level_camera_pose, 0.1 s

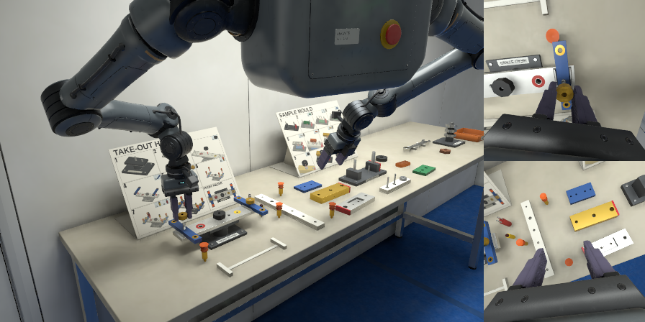R 281 423 1179, -24 85 47, 89 0 45, 66. L -185 500 980, 0 100 -1, -93 -1 -38, 28. Base. Camera 618, -1 33 94, 100 3 0
R570606545476585547589500545066 L454625495500600499407499462028 B500500500

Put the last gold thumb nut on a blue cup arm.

L454626495500600499408499460000
